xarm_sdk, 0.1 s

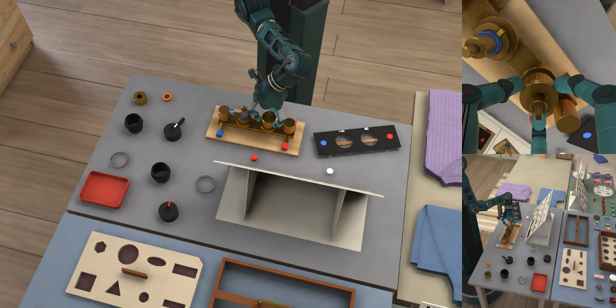R 198 264 81, 0 0 -100, -84 55 0, 43, tips 0 -30 152, 25 14 152, -26 15 152. Base. Camera 807 928 1321, -30 -43 -85, -79 61 -3
arm.set_servo_cartesian([198.3, 263.9, 81.1, -179.8, -0.2, -123.1])
arm.set_gripper_position(245)
arm.move_thumb(0.0, -29.7, 152.0)
arm.move_index(24.9, 14.4, 152.2)
arm.move_middle(-26.3, 15.2, 152.1)
base.move(0.0, 0.0, 0.0)

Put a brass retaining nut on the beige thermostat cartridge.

arm.set_servo_cartesian([198.1, 264.0, 81.0, -179.8, -0.1, -122.9])
arm.set_gripper_position(260)
arm.move_thumb(0.0, -30.7, 152.0)
arm.move_index(25.8, 15.0, 152.1)
arm.move_middle(-26.1, 15.5, 152.0)
